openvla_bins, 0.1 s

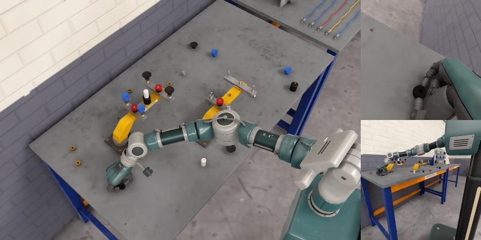R -228 259 1414, 1 58 81, -84 45 -31, 11, tips 17 28 106, 18 63 108, 6 43 74, -10 40 66, -22 39 60. Base. Camera 2155, -2 -58 -82

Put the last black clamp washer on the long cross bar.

128 127 128 128 128 128 22 128 128 127 128 126 127 128 128 126 128 128 127 129 128 126 128 128 128
